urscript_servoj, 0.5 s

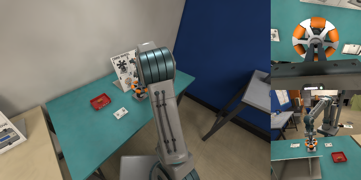R joints -28 29 -26 87 13 67 128, 596 88 144, 0 0 -100, 79 -62 1, 9. Torso joints 464. Base. Head -2 43. Camera 6 147 621, 73 -2 -68, -3 -100 0
servoj([-0.4810, 0.5092, -0.4515, 1.5156, 0.2286, 1.1665, 2.2271])
rq_move(235)
set_torso([0.464])
set_base([0.000, 0.000, 0.0000])
set_head([-0.0332, 0.7505])

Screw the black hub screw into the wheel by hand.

servoj([-0.2993, 0.4789, -0.1845, 1.5176, 0.0919, 1.1451, 1.0848])
rq_move(200)
set_base([0.000, 0.000, 0.0010])
set_head([-0.0347, 0.7502])
